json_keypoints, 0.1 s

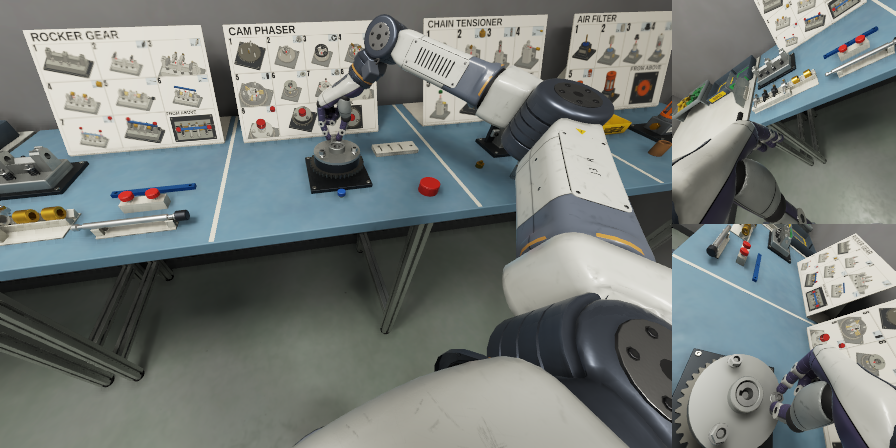R 641 -342 82, 0 0 -100, 68 73 0, 3, tips 15 34 125, 16 59 126, 6 44 74, -10 40 66, -22 40 59. L 399 400 164, 0 0 -100, -100 0 0, 96, tips 15 12 123, 21 -106 124, 4 -106 125, -13 -107 122, -28 -104 102. Base. Head -31 46. Camera 119 -41 385, 60 -35 -72, -51 -86 0
{"right": {"points": [640.7, -341.5, 202.4, 633.4, -350.1, 82.3, 648.9, -333.3, 82.4], "thumb": [14.8, 33.6, 125.1], "index": [16.1, 59.3, 126.0], "middle": [6.2, 43.7, 74.1], "ring": [-10.1, 39.9, 66.2], "little": [-21.6, 39.5, 59.1]}, "left": {"points": [399.5, 400.1, 284.4, 341.4, 400.0, 164.4, 457.4, 400.1, 164.3], "thumb": [15.1, 12.0, 123.1], "index": [21.1, -105.7, 124.2], "middle": [4.0, -106.2, 125.3], "ring": [-12.5, -106.9, 121.5], "little": [-28.1, -104.4, 102.2]}, "base": [0.0, 0.0, 0.000], "head": [-0.533, 0.801]}

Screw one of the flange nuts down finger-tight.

{"right": {"points": [641.2, -340.7, 202.0, 632.6, -346.7, 82.1, 649.9, -336.2, 82.0], "thumb": [15.8, 42.6, 122.6], "index": [16.6, 52.8, 123.4], "middle": [6.2, 43.7, 72.1], "ring": [-10.1, 39.9, 64.2], "little": [-21.1, 39.6, 58.9]}, "left": {"points": [399.7, 399.9, 284.4, 341.6, 399.8, 164.5, 457.6, 399.9, 164.4]}}
